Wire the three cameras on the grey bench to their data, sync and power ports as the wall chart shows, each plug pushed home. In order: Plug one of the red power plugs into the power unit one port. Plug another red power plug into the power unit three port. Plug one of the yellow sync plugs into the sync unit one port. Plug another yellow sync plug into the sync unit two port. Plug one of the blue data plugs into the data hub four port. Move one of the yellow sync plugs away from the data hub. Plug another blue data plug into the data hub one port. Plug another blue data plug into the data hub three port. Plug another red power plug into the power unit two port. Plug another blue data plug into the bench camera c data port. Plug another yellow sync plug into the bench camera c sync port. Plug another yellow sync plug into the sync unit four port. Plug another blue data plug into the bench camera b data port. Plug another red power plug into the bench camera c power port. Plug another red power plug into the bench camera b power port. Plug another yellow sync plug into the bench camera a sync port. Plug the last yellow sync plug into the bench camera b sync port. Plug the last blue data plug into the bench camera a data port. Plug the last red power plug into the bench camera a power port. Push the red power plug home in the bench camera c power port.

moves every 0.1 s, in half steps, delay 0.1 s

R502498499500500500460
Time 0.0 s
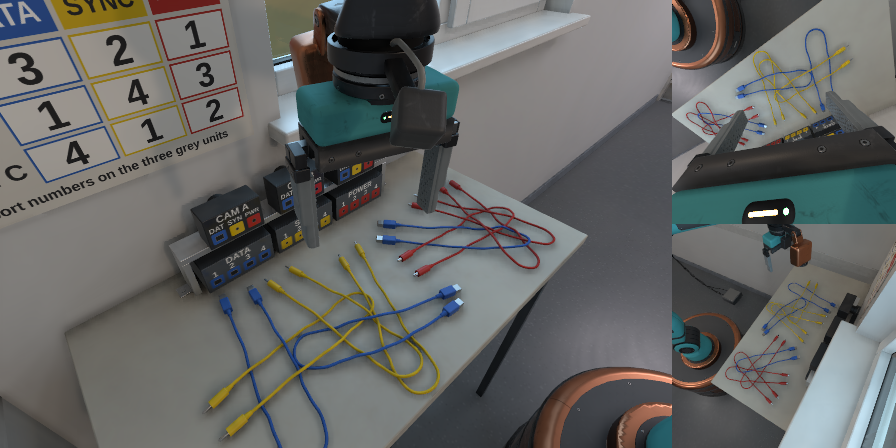C542 R507556314500600500407500463110

R507506510503494501460
R515520529507486502460
R527536552513472507460
R535548573518458511460
R541556584524446516472
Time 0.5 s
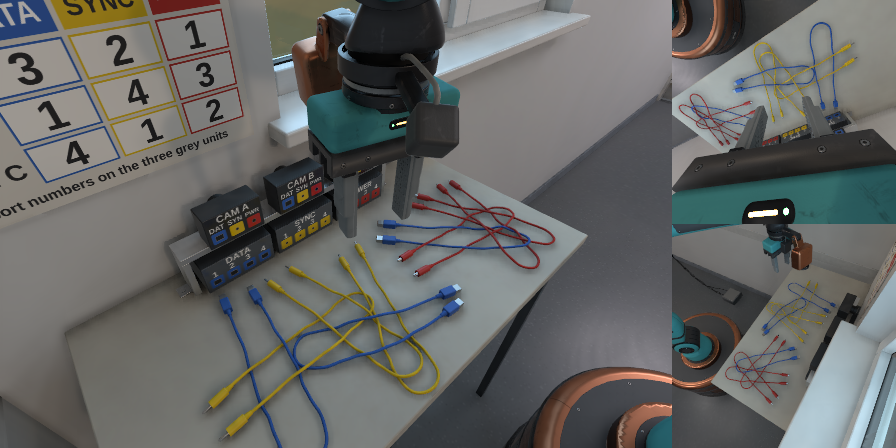C542 R509561320498600505412500453030

R543558585527438519500
R542558581528434523500
R541556577527434525500
R540554574523432528500
R539552572520432531500
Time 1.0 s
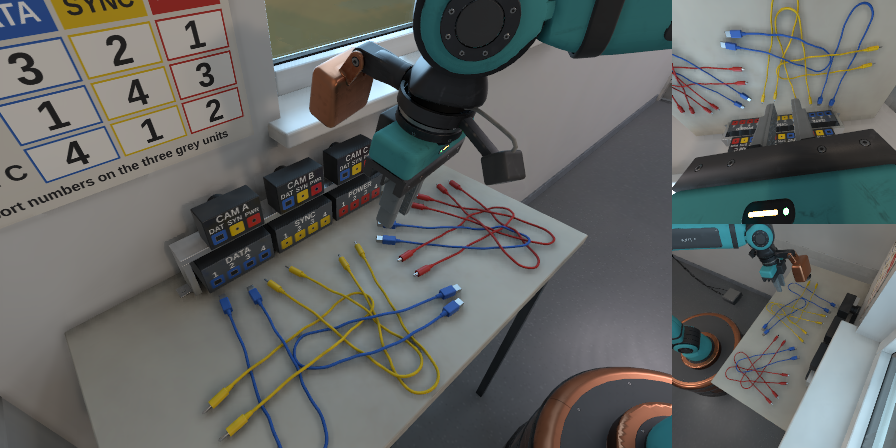C542 R517572335479597516439500421022

R537550570518432532500
R536550568515434533500
R535548566513434534500
R537546566509436535500
R537546564506436534500
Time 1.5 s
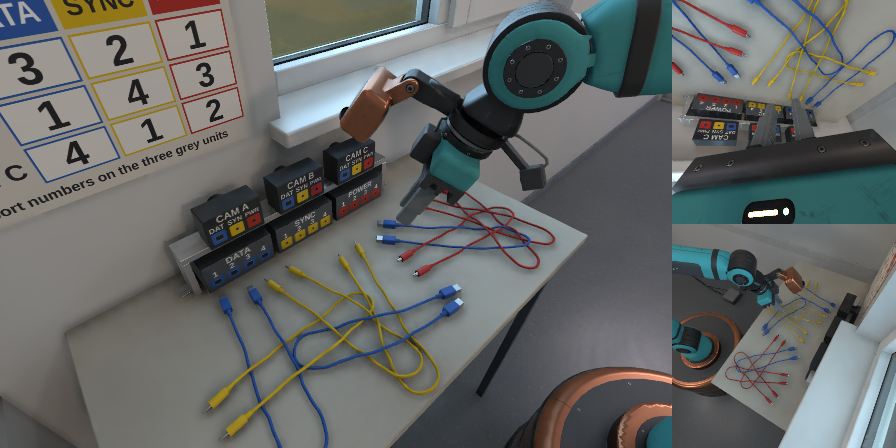C542 R523582348454588509479499402022

R537544564504438534500
R535546565502440533500
R536548568500440534500
R537552570496438535500
R535562566494436533500
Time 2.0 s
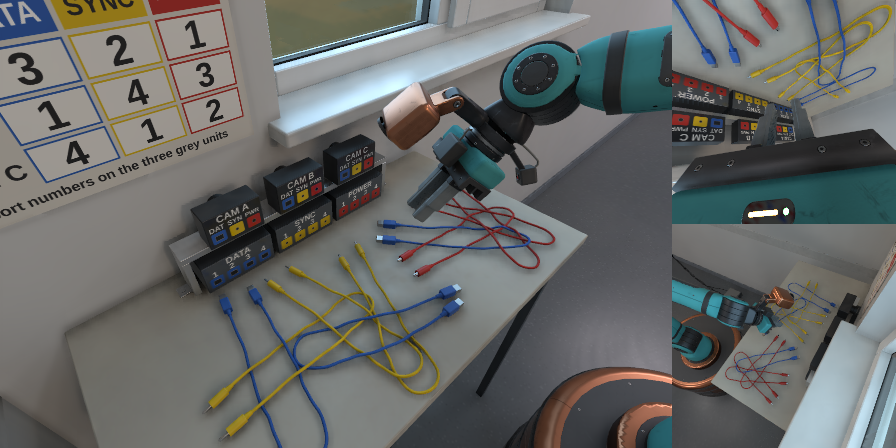C542 R530592360437577487520499402022

R530576558491438532500
R519594542489440531500
R510602526487448527500
R501598510489462520500
R496582499493476511500
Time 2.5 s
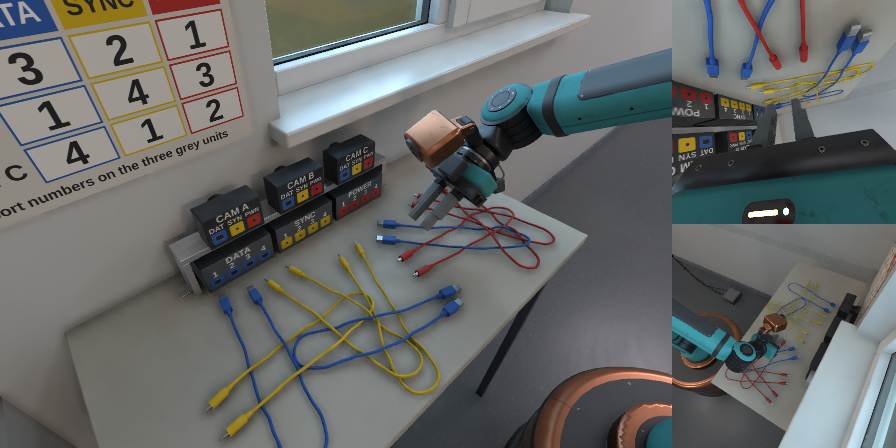C542 R533609369434562458554500416022

R496552493
hold
R499510498500498500500
hold
hold
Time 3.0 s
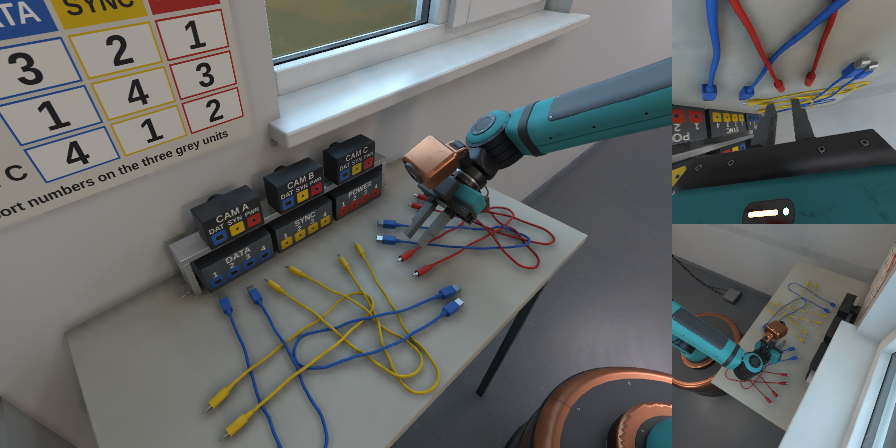C542 R532616368435560453558500419022

R502498499
hold
hold
R503494497
hold
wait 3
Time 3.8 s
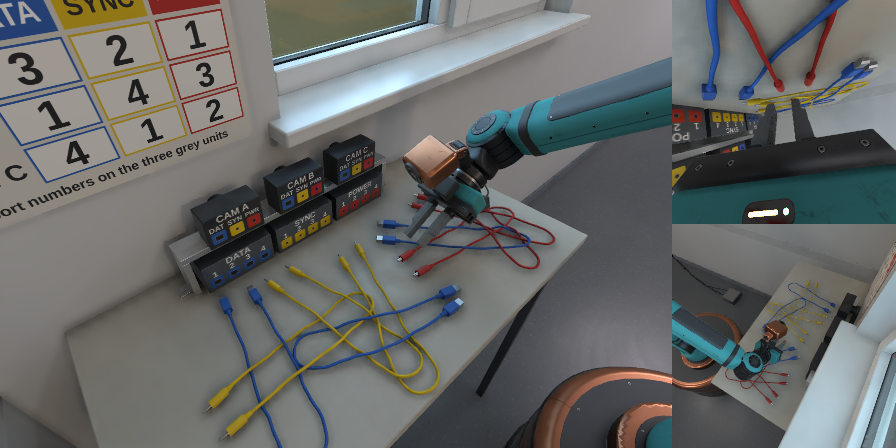C542 R533616368435560453558500419022

R494512495
R487526492
R484538490
R487540492
R494534494
R497524497
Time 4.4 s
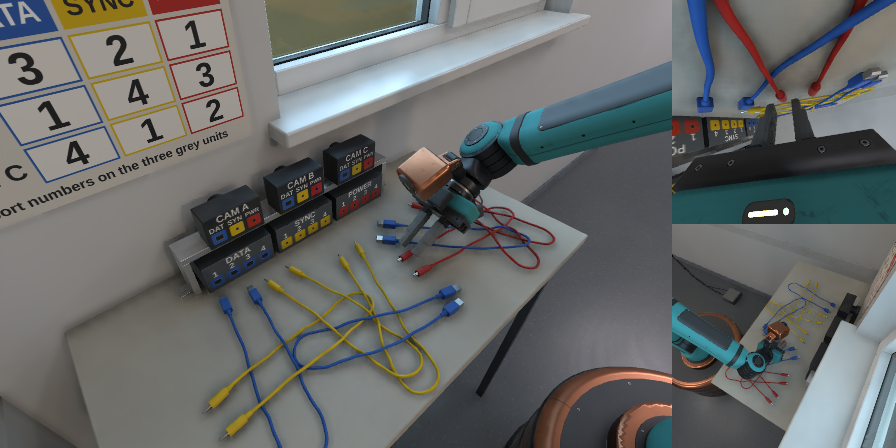C542 R530622367435560453558500419022

hold
R502504499
hold
hold
R502498499
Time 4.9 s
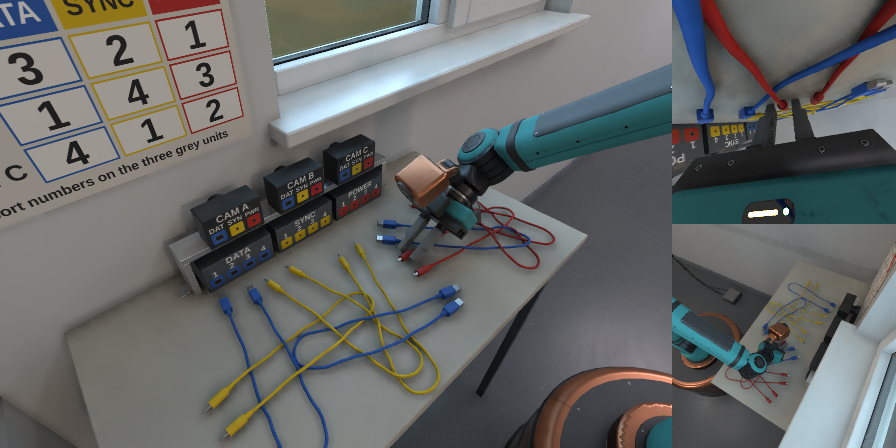C542 R530624367435560453558500419022

hold
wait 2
R502498499501500502478
hold
hold
R501498497500500500500
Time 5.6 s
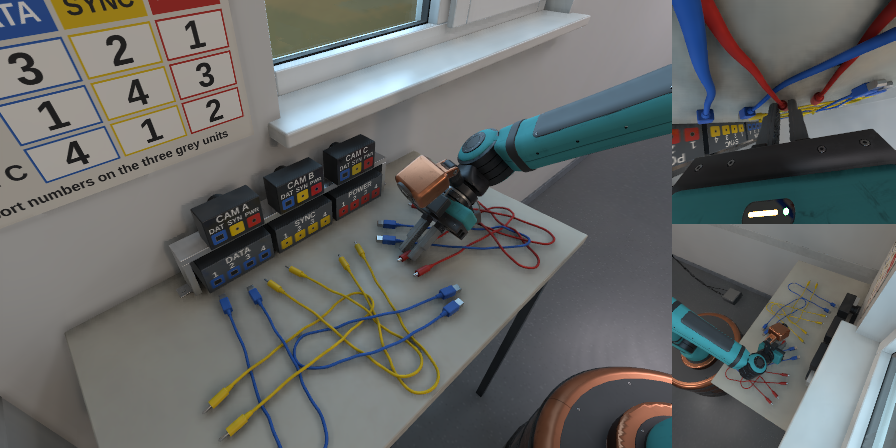C542 R530624367435560454558500419012

R498486501500502500500
R494464506500508500500
R487446512501522502500
R483440520499542503500
R478446524499560503500
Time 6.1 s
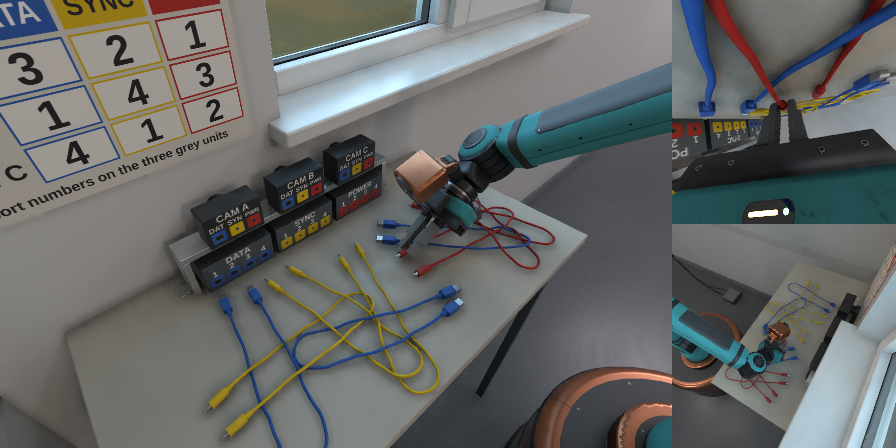C542 R529619368432560457554500416012

R475458527499572503500
R473466527501578504500
R475474529501580504500
R476480531501582504500
R476484531501582504500
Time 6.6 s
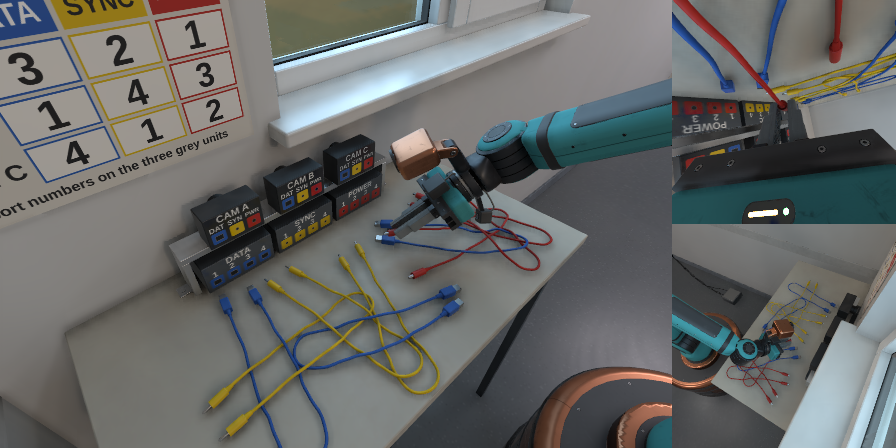C542 R523612373420559491511500401012

R476488531503582503500
R476492531503580503500
R481494527503570501500
R486496521502554499500
R492498515499540498500
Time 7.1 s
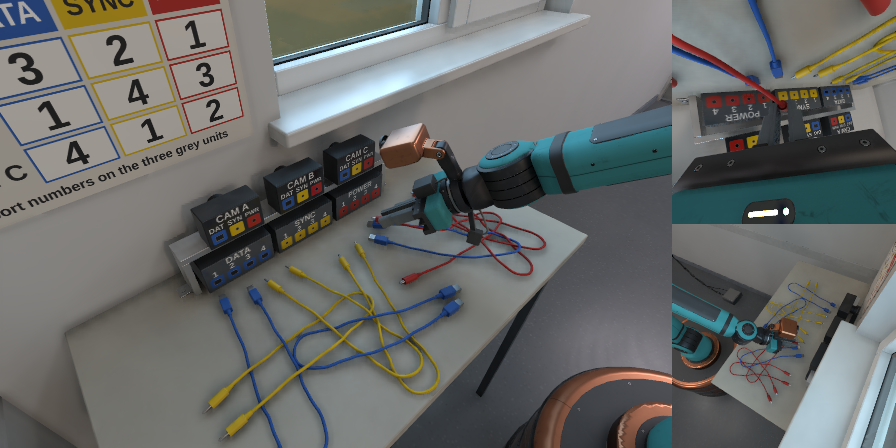C542 R518611379424557531462500408012

R495498510499530498500
R493494511500528500500
R491494511503530501500
R481494521503540501500
R470496530500552500500
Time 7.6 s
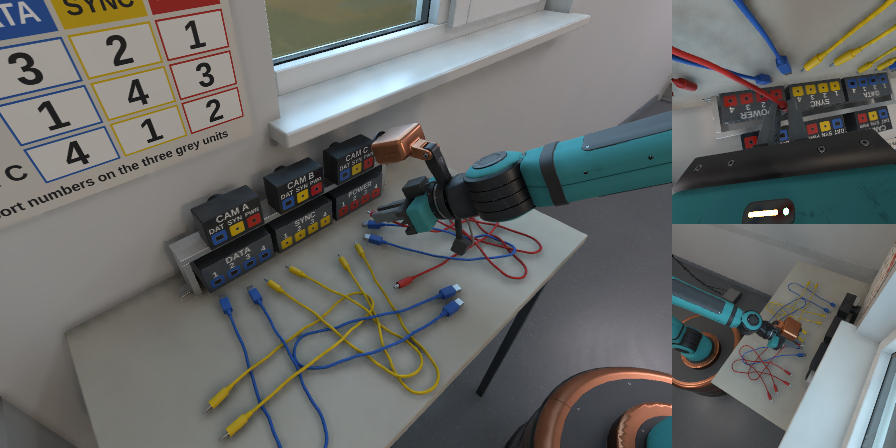C542 R517611382433558547443500418012

R458494540497552497500
R452494546496538495500
R458494540496522495500
R473494527
hold
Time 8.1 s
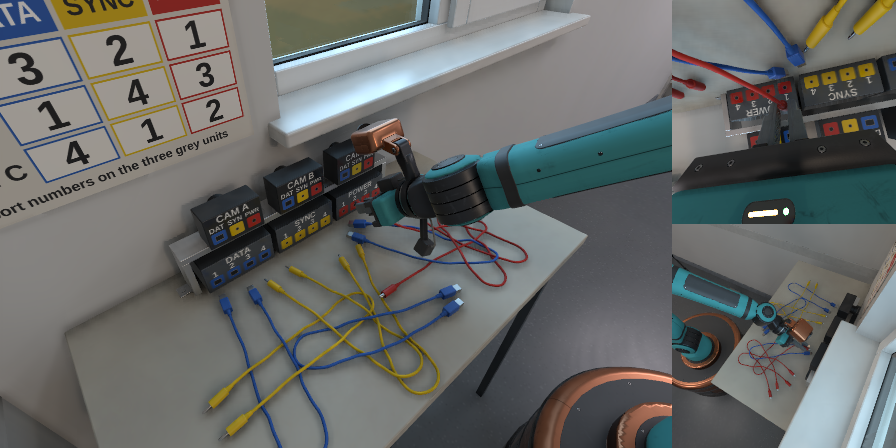C542 R509610389448560561424500435012

hold
hold
hold
R500518500
R499536503
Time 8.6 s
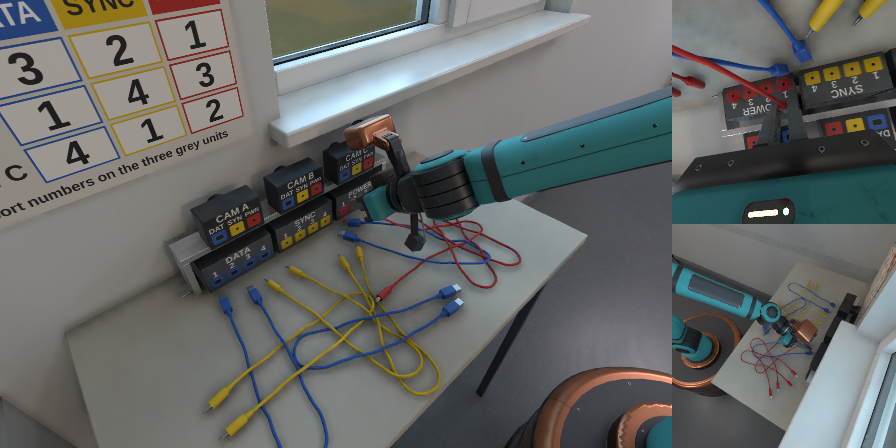C542 R508610390449560562423500436012

R495554506
R492558509
R490546509
R490532509
R492516507
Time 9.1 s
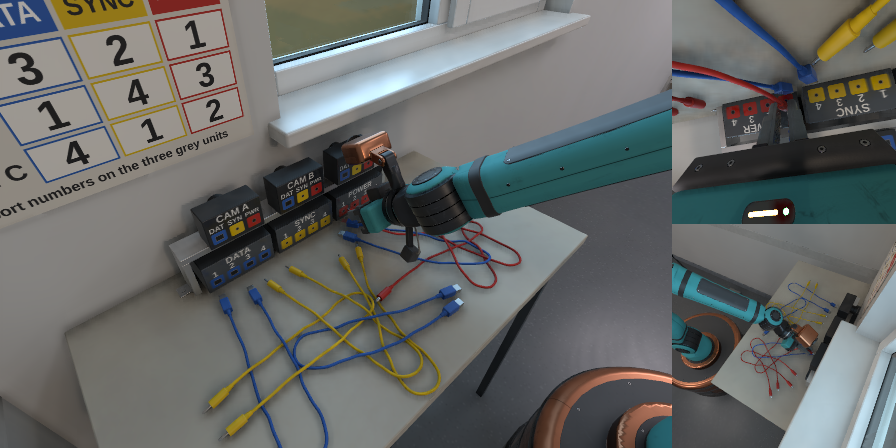C542 R506620392449560562423501436012

hold
hold
hold
hold
hold
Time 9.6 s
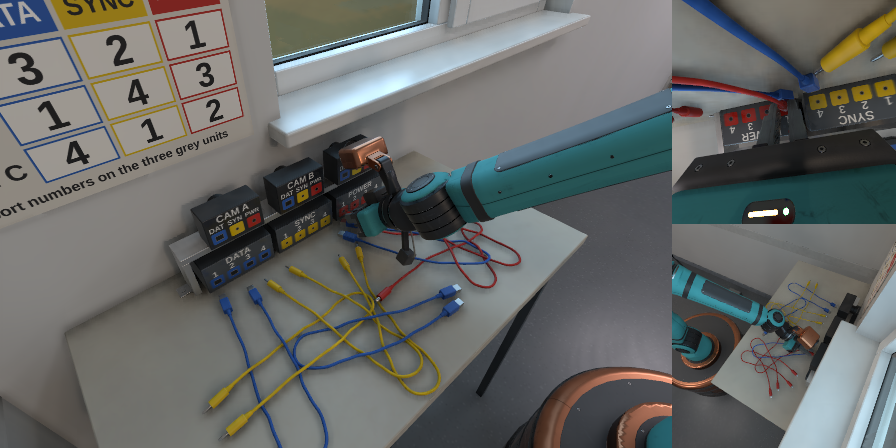C542 R505621392449560562423500436012

hold
hold
R501500502
R499500504
R494500508
R492500513
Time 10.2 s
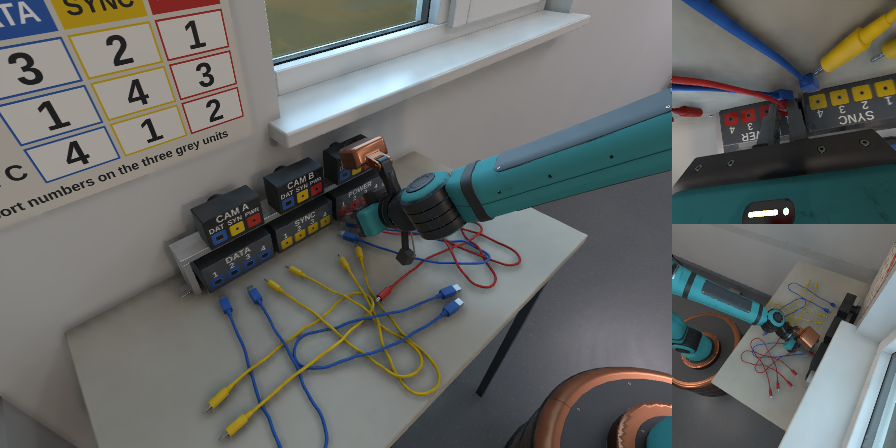C542 R505621393449560562423500436012

R485496519
R482494522
R485492519501500502500
R490494514
R499496503
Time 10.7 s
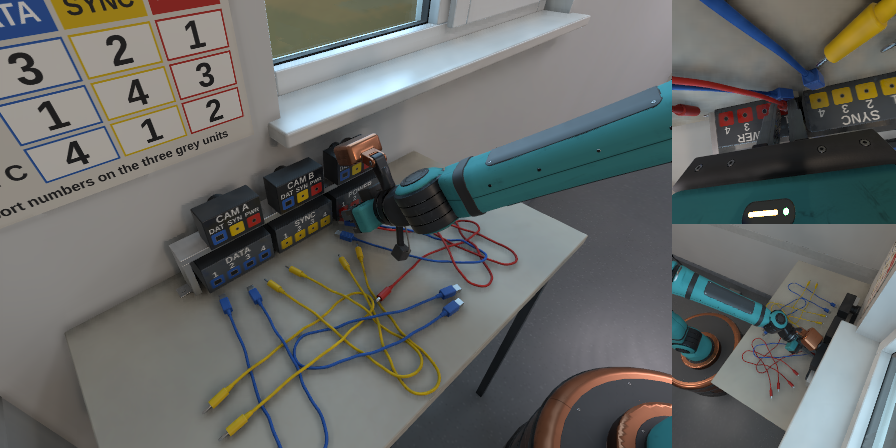C542 R503621395449560561423500436012

R501498497
R503498495503500501500
hold
hold
hold
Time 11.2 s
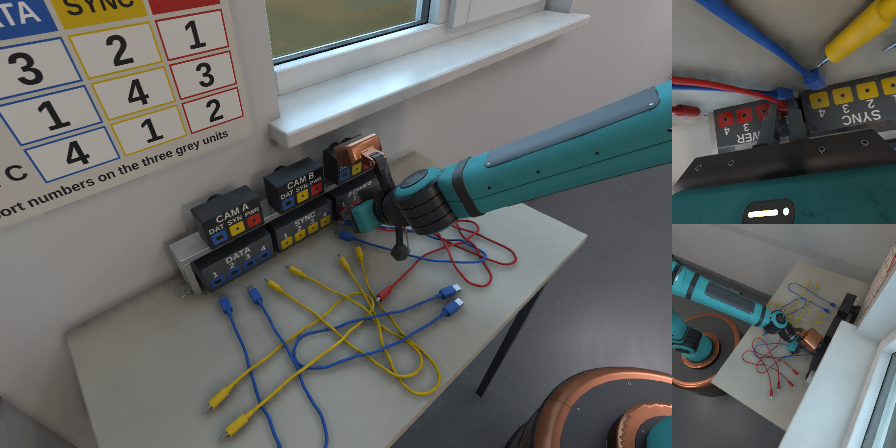C542 R503621395449560562423500436012

hold
R503498497500500500514
R503498497500500500510
hold
hold
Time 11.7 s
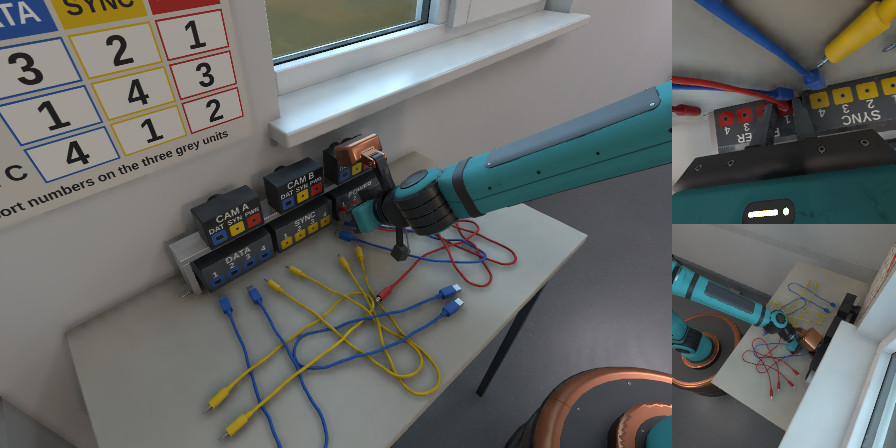C542 R503621395449560562423501436022

R510488493
R526470482
R555456481500508500500
R586450492500520500500
R610462516498534501500
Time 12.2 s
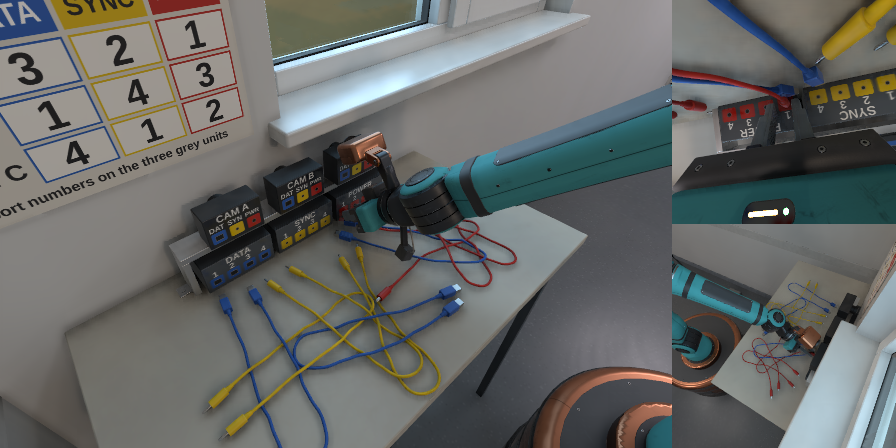C542 R507617393450560563422501437022

R626478540498542501500
R618498555497542499500
R594514561499532498500
R564520549499520498500
R537516532
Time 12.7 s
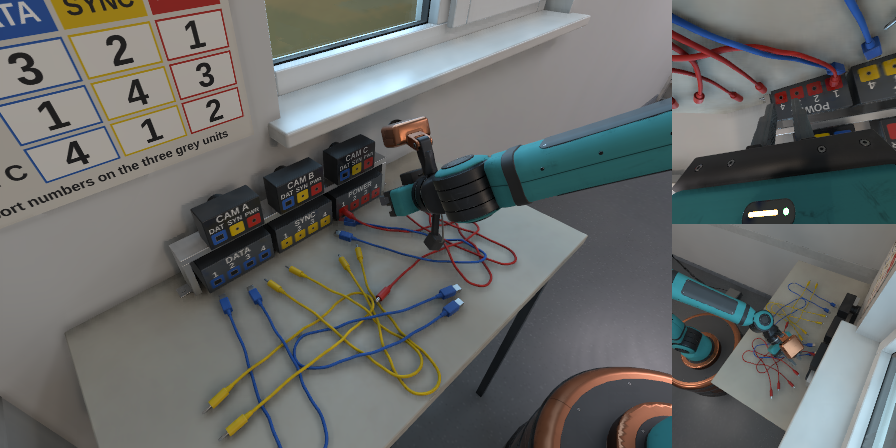C542 R527615400465560572410500456022

hold
R508500506
hold
hold
hold
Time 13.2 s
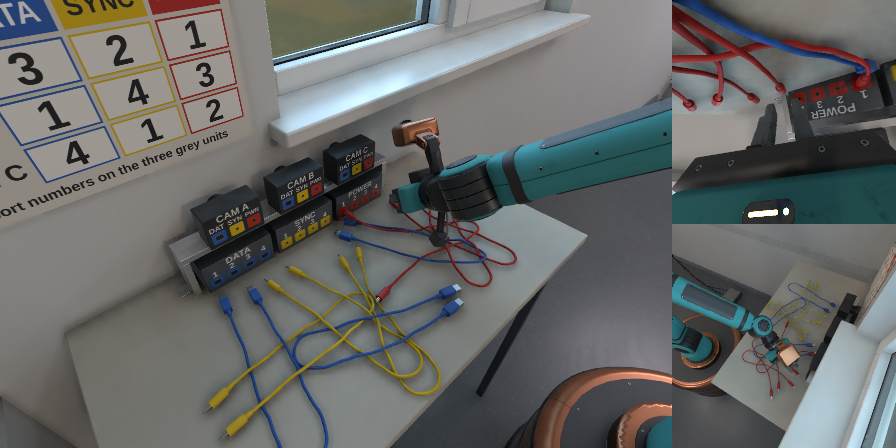C542 R530617404467561573409500459022

R499508509497500499500
R497520516495500497500
R495530518493500498500
R496532514493498498500
R498528507
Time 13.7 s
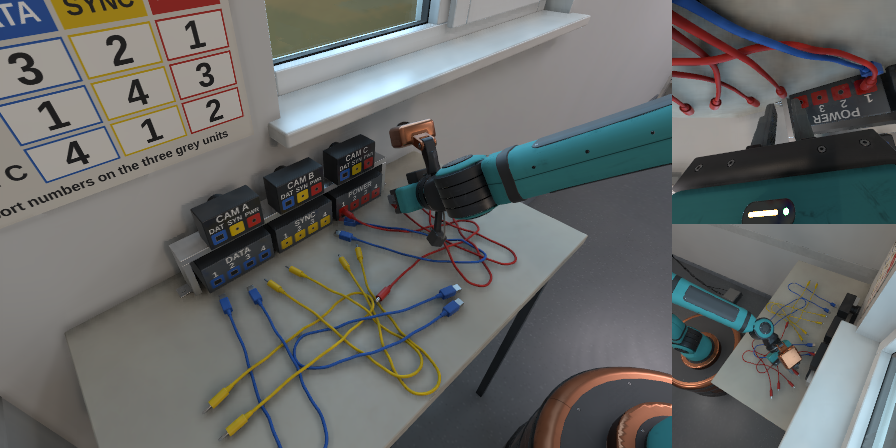C542 R530620406468563571409500459022

R501520502
R502512499497500499500
hold
hold
hold
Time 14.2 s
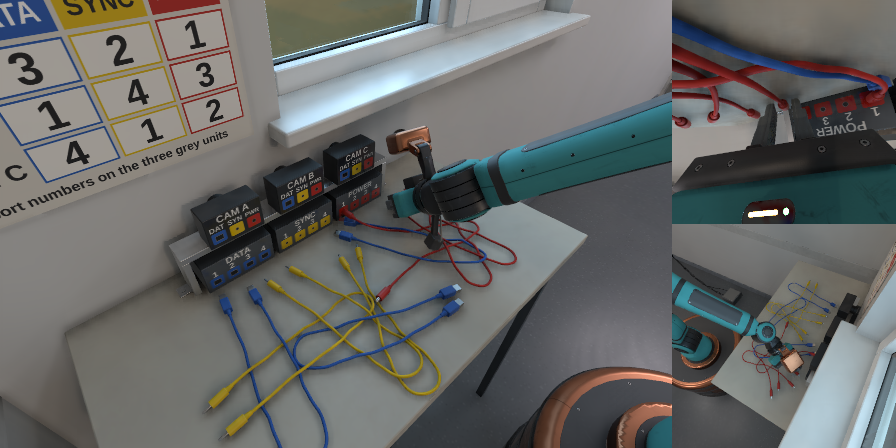C542 R529624406468564570409500458022

hold
R502496499500500500478
hold
hold
hold
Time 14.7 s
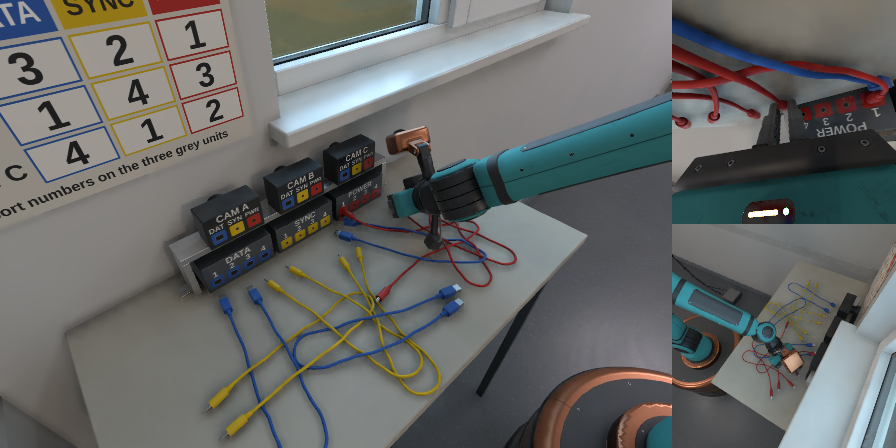C542 R529624406468565569409500459012

R501494497
R499476496501498502500
R494456494503494501500
R489446491503482503500
R486446488505468503500
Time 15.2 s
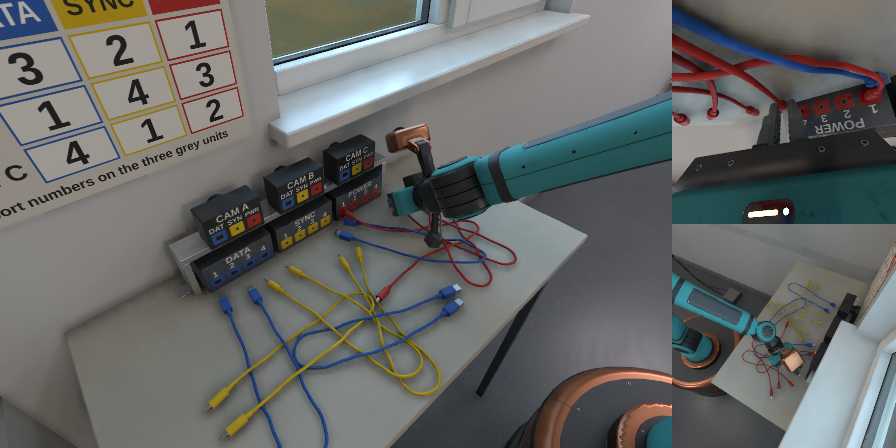C542 R529620406467564569410500457012

R479452486506460505500
R473454481508458506500
R465458475506468505500
R461462470
R467472475501490502500
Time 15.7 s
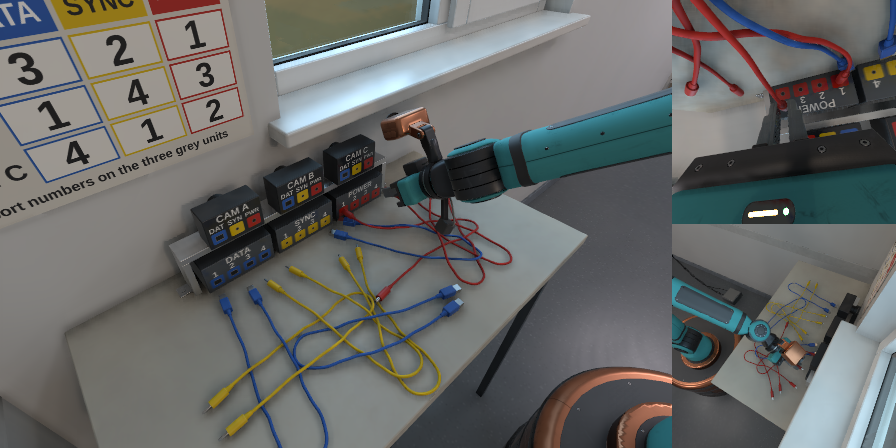C542 R524612403451561562422500438012

R480482483501496502500
hold
hold
hold
hold
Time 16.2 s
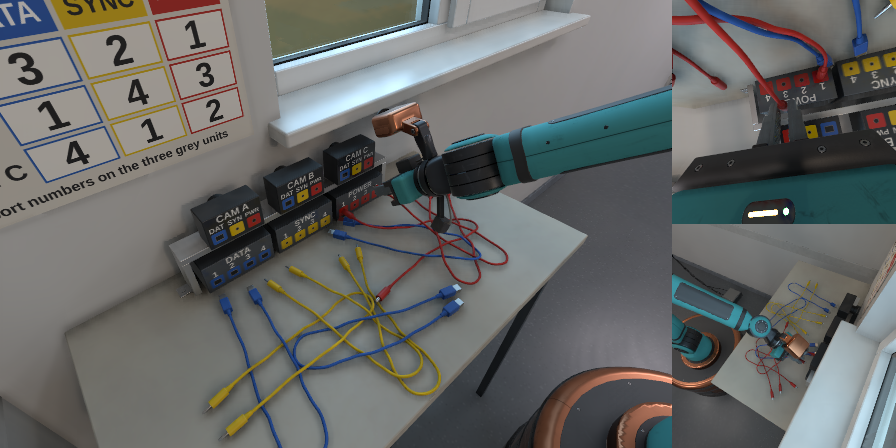C542 R520609400449560561423500436012

hold
R499518503
R495538504
R492556507
R488560510
R489548512
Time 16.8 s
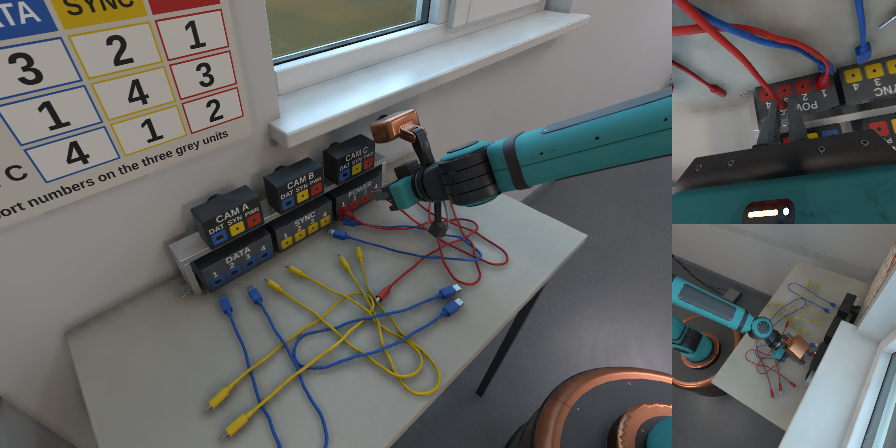C542 R519615401449560561423500436012

R491534511
R494518508
hold
hold
hold
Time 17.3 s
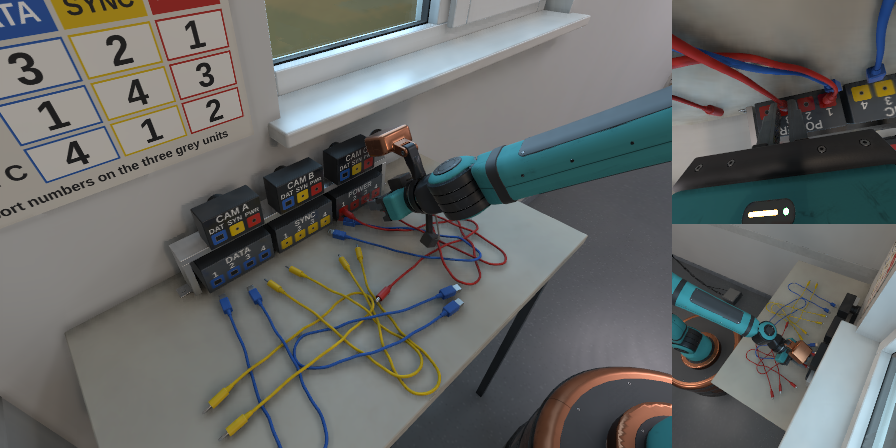C542 R517621403449560561423500436012

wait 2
R500496500
R499496503501500502500
R494496508
R492496513
R487492519
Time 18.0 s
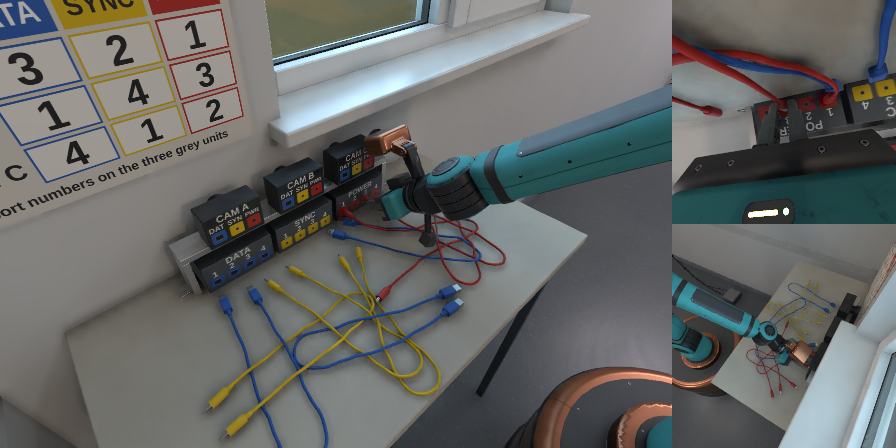C542 R517621404448560561423500436012

R484490522
R485490519
R490490514503502501500
R497494503
R501496496
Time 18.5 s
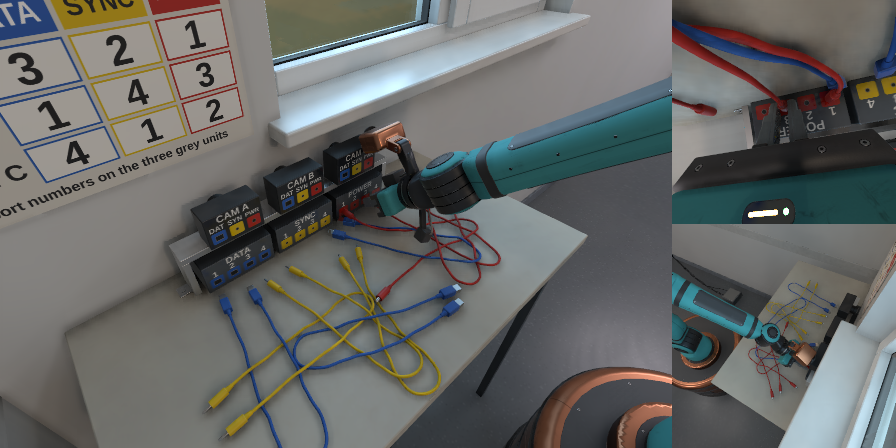C542 R515621406449561561423500436012

R503496495
hold
hold
hold
R503496497500498500514
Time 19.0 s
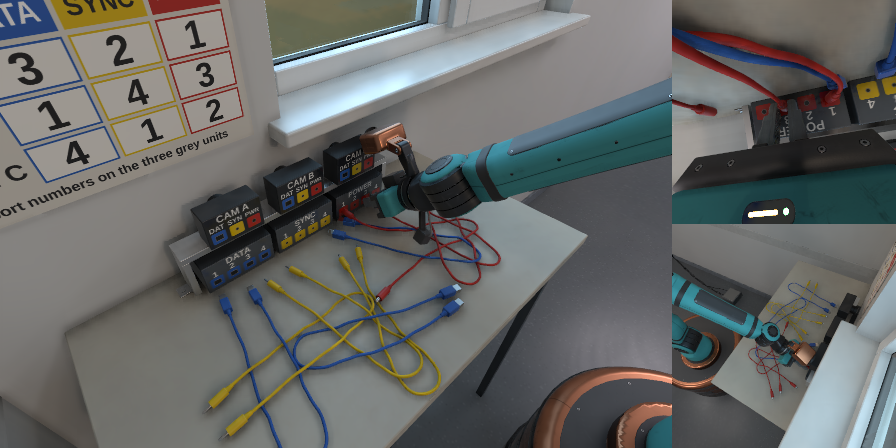C542 R515621406449559562423500436012

R503496497500498500509
hold
R502496499500500500500
R503494497
R512478484
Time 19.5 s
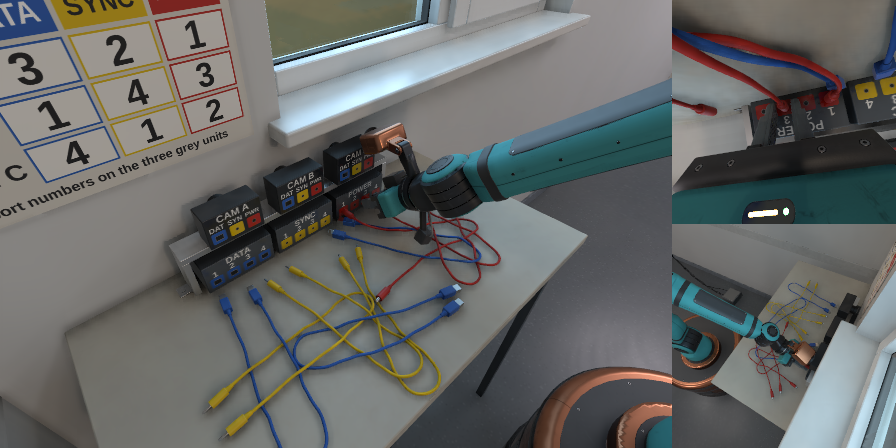C542 R515621405449560562423500436021

R518462463500502500500
R515452433500506500500
R504452405500512500500
R484466381500520500500
R468480370498528501500
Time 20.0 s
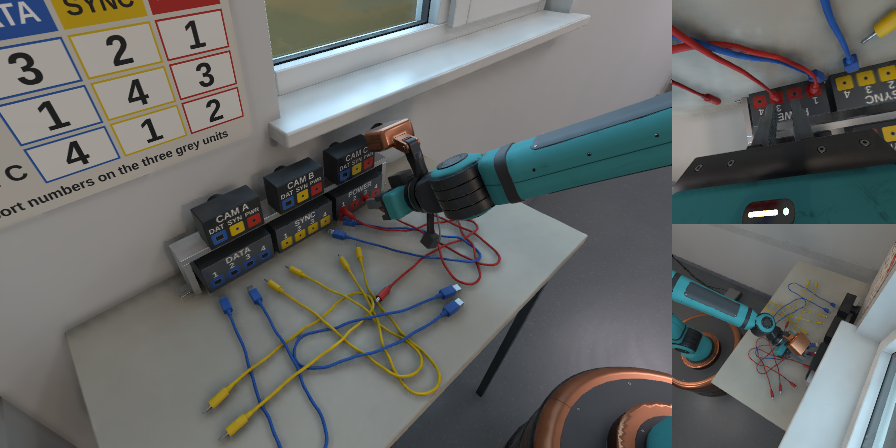C542 R516614393452559564420500440021

R455494363498532501500
R449502363498532501500
R448506365500530500500
R449508376499524498500
R454514407499518498500
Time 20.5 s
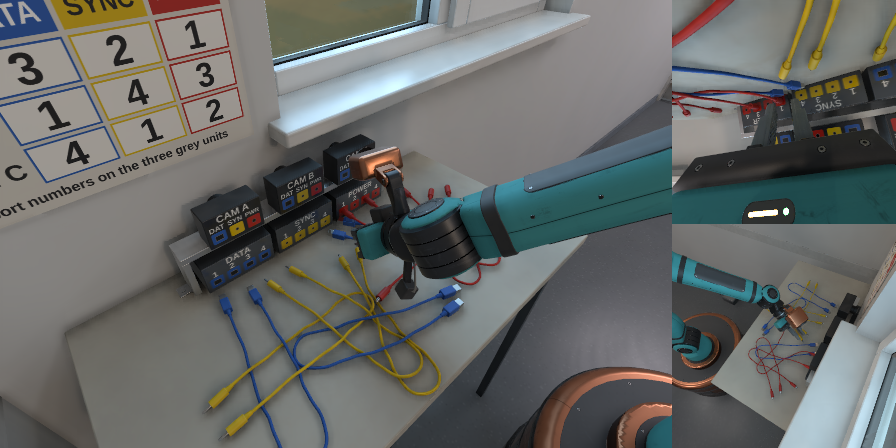C542 R507614368465560572410500457021

R461518441
R475514472
hold
hold
R499498498
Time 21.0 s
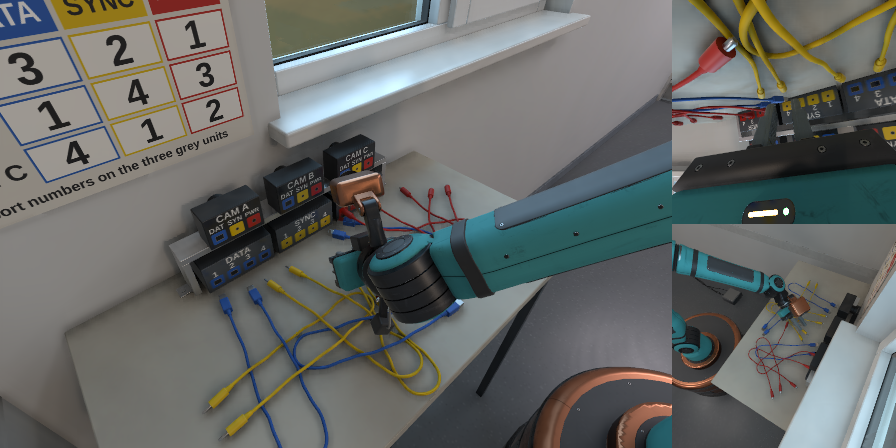C542 R502616361469560574408500461021

hold
hold
R497512505497498499500
R493524511493498498500
R493534513491498497500
R495534510491498497500
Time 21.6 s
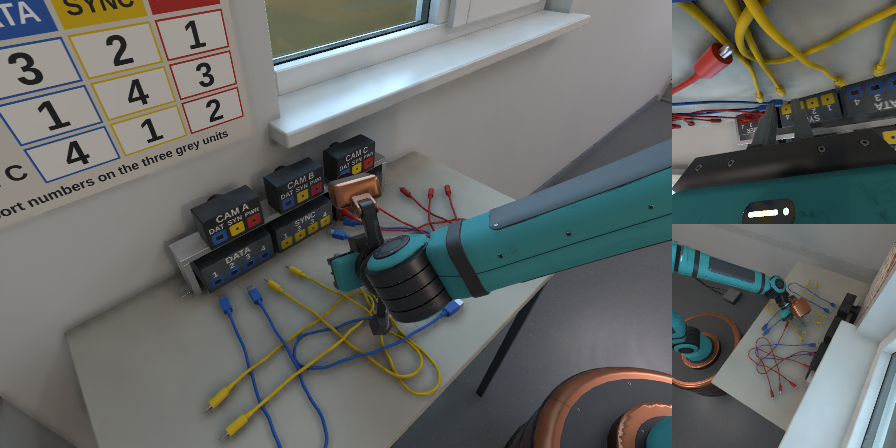C542 R501620362469562572408500460021

R499528504
R501520502
hold
hold
R502500499
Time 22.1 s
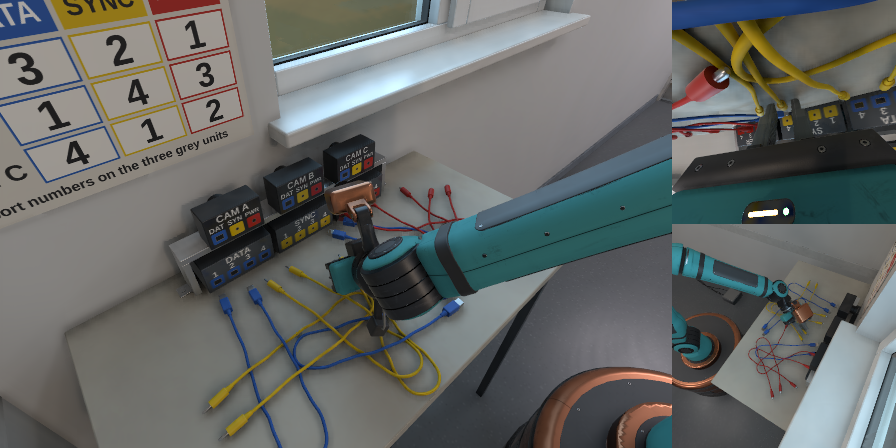C542 R500624363469565570409500460021

hold
hold
R502498499500500500479
hold
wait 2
R497484499
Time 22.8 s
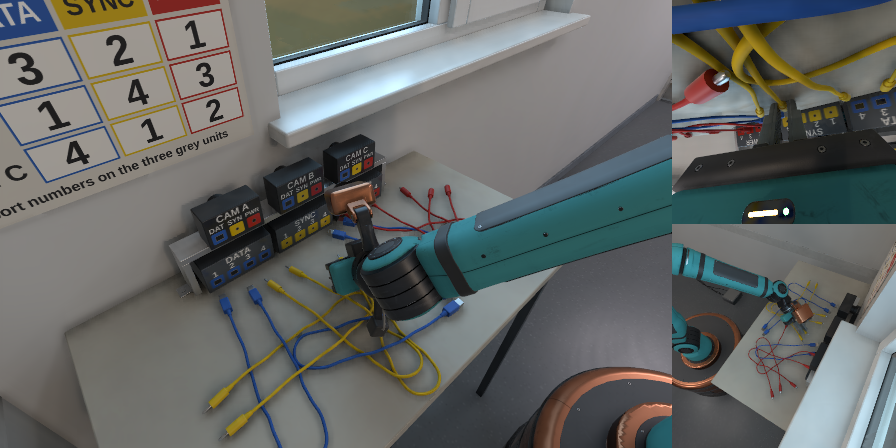C542 R500624363469565570409500460011

R491460499501496502500
R479440500503488501500
R465432502505474503500
R447438506508462504500
R430448511508454506500
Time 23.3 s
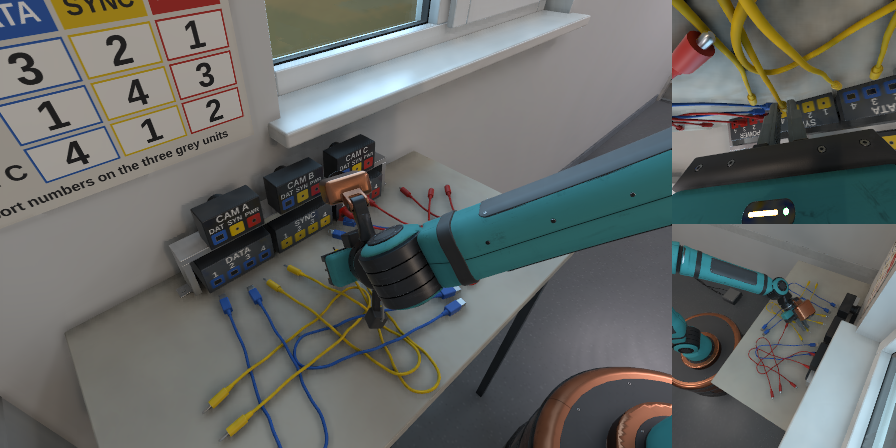C542 R497617363464564568412500453011

R421460514506460506500
R419472515504472505500
R435480512
R458486507
R480492504
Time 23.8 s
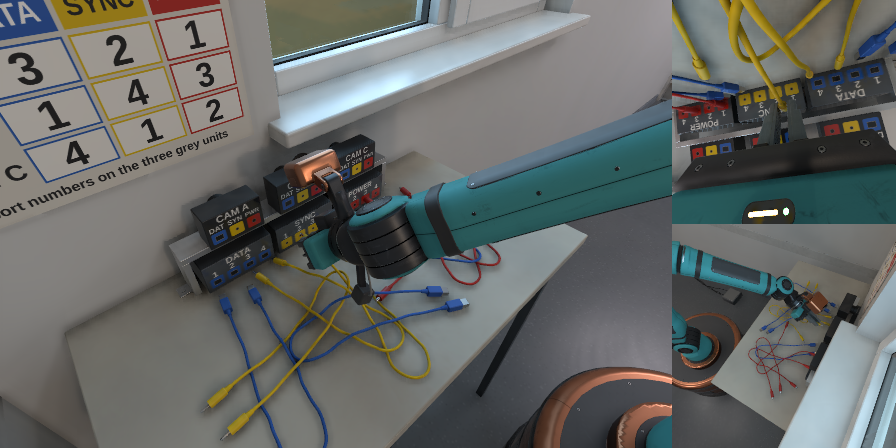C542 R483611365449561561423500436011

hold
hold
hold
hold
R500516500
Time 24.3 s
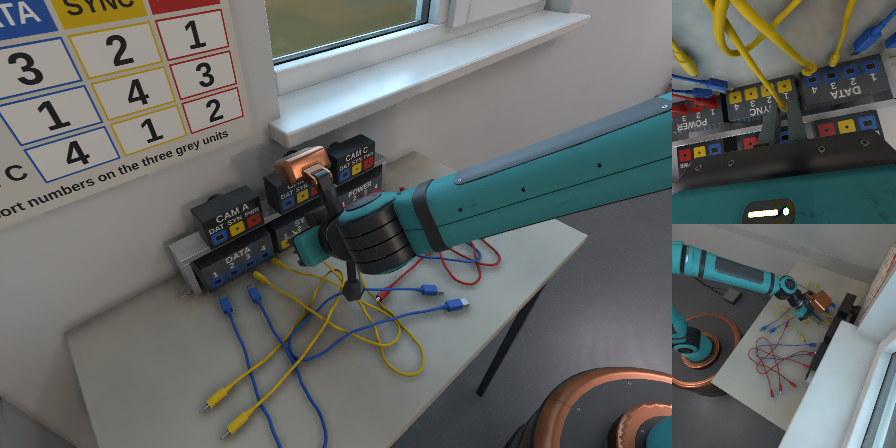C542 R481610366449560561423500436011

R499534503
R494552506
R488556510
R487546510
R487532512
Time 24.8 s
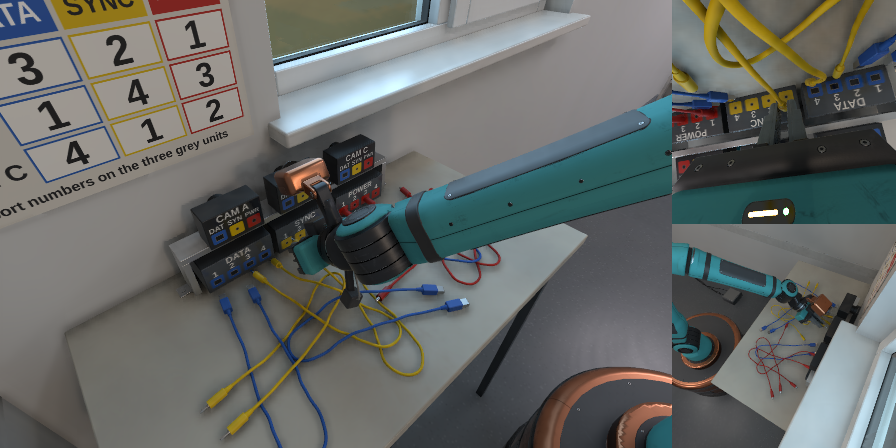C542 R480618367449560561423500436011

hold
hold
hold
hold
hold
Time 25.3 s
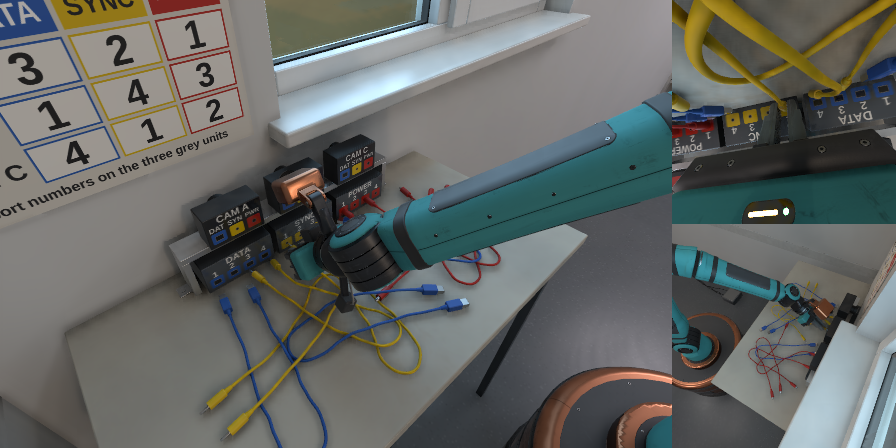C542 R478621368449560561423500436011

R498498501
R496498501
R490496507
R486496515
R482492522
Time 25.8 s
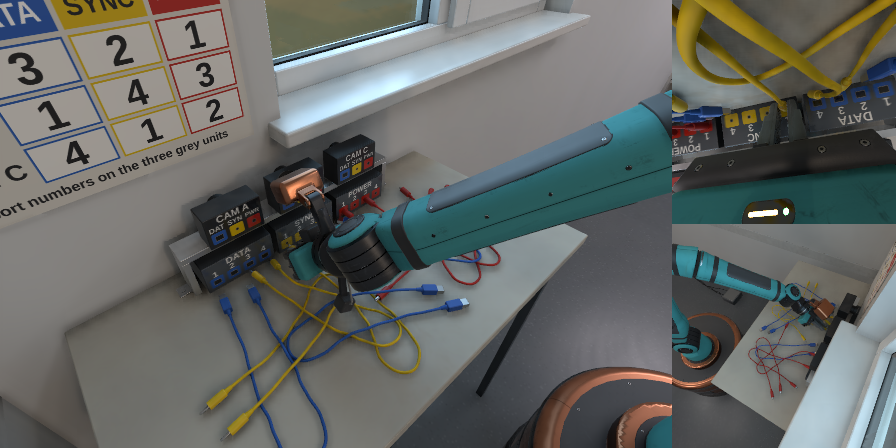C542 R477621369449560561423500436011

R479490526500500500500
R481490521
hold
R495496504
R499498498
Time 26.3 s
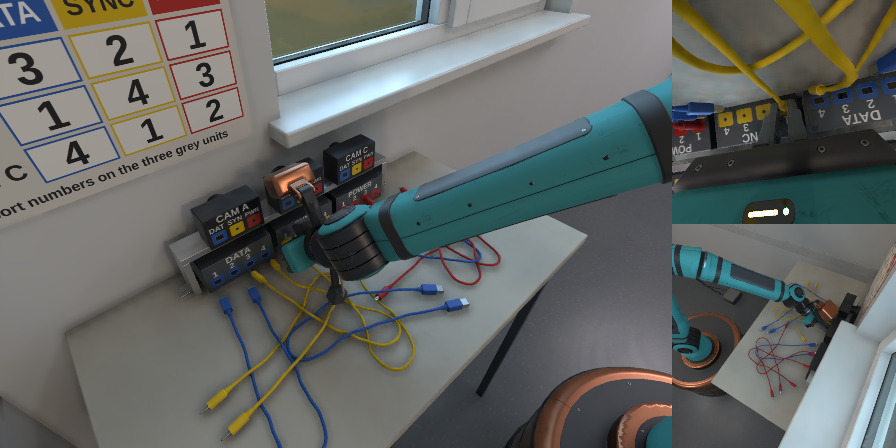C542 R475621372450562561423500436011

R501500496
hold
hold
hold
R501498497500498500514
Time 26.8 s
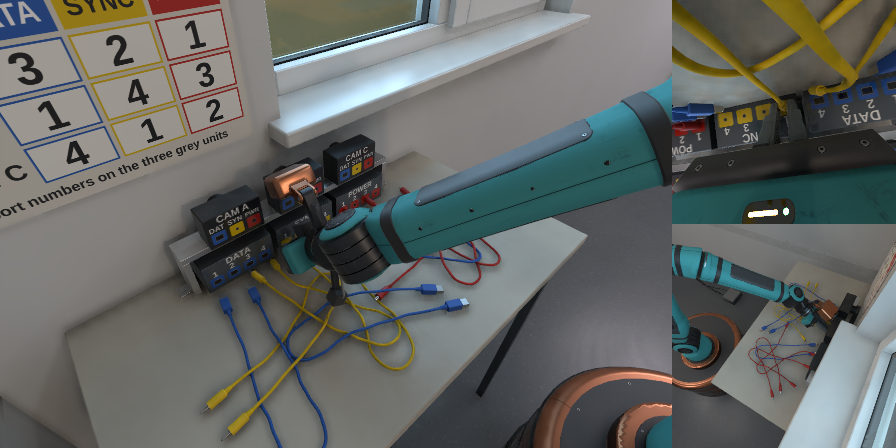C542 R475621372449560562423500436011

R501498497500498500509
hold
hold
R503494497
R511478482
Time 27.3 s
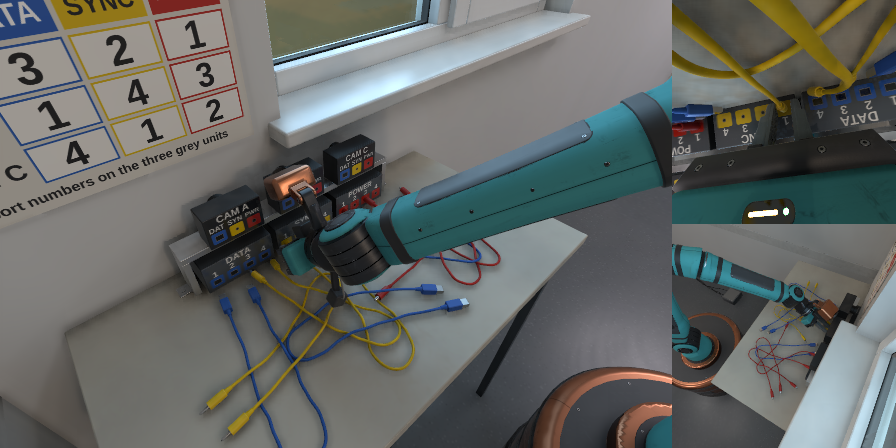C542 R475621371449560561423500436020

R515462466500504500500
R509456453497518499500
R492462448497532499500
R469480449497534497500
R457494450497526497500
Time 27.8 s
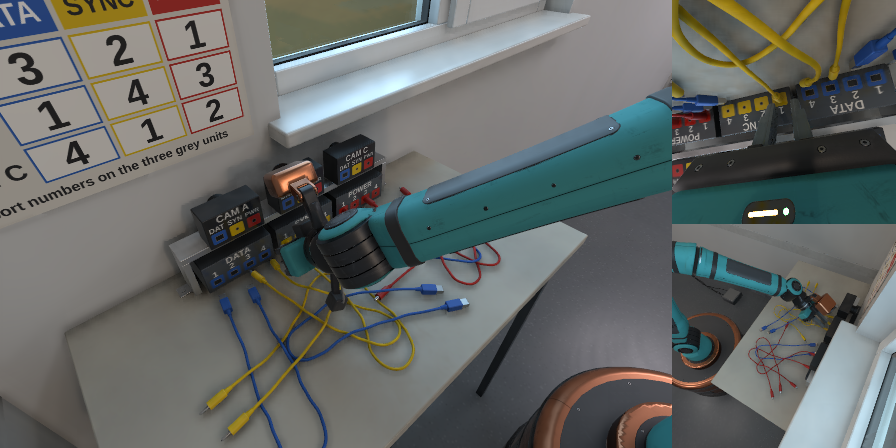C542 R475615365455561565418500443020

R464498465497516499500
R479498479
hold
hold
hold
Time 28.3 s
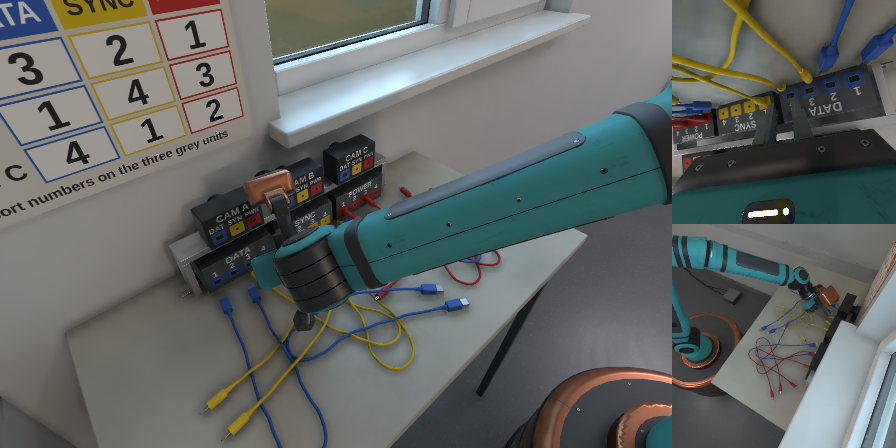C542 R470615360462562568413500451020

hold
R497508505
R495520510502502499500
R493530513
R497532509
